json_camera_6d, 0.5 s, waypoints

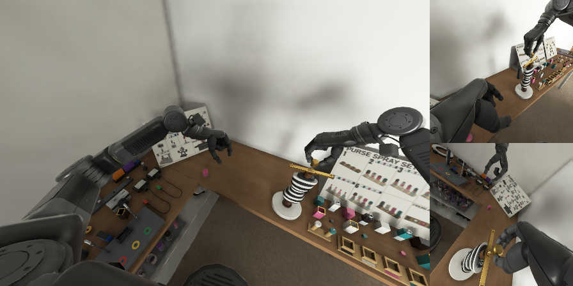R 367 64 520, 0 75 66, -82 -38 43, 19, tips 15 29 124, 23 64 125, 7 61 125, -10 43 56, -22 42 51. L 35 50 531, 38 89 26, -72 46 -52, 23, tips 15 -21 125, 15 -73 126, 6 -43 74, -10 -40 66, -21 -39 60. Base. Head 15 42. Camera 1496, 0 -75 -66
{"right": {"position": [0.367, 0.064, 0.520], "rotation": [-0.574, 0.543, -0.613, -0.819, -0.380, 0.430], "gripper": 0.019, "thumb": [0.015, 0.029, 0.124], "index": [0.023, 0.064, 0.125], "middle": [0.007, 0.061, 0.125], "ring": [-0.010, 0.043, 0.056], "little": [-0.022, 0.042, 0.051]}, "left": {"position": [0.035, 0.050, 0.531], "rotation": [0.579, -0.006, -0.815, -0.722, 0.459, -0.517], "gripper": 0.023, "thumb": [0.015, -0.021, 0.125], "index": [0.015, -0.073, 0.126], "middle": [0.006, -0.043, 0.074], "ring": [-0.010, -0.040, 0.066], "little": [-0.021, -0.039, 0.060]}, "base": [0.000, 0.000, 0.000], "head": [0.264, 0.724]}

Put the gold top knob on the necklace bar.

{"right": {"position": [0.367, 0.077, 0.522], "rotation": [-0.565, 0.546, -0.618, -0.825, -0.375, 0.424], "gripper": 0.004, "thumb": [0.017, 0.047, 0.119], "index": [0.021, 0.052, 0.121], "middle": [0.007, 0.056, 0.123], "ring": [-0.010, 0.044, 0.055], "little": [-0.021, 0.041, 0.051]}, "left": {"position": [0.035, 0.050, 0.531], "rotation": [0.579, -0.006, -0.815, -0.722, 0.460, -0.517], "gripper": 0.022, "thumb": [0.015, -0.020, 0.125], "index": [0.015, -0.072, 0.126], "middle": [0.006, -0.043, 0.074], "ring": [-0.010, -0.040, 0.066], "little": [-0.021, -0.039, 0.060]}, "base": [0.000, 0.000, 0.000], "head": [0.266, 0.724]}
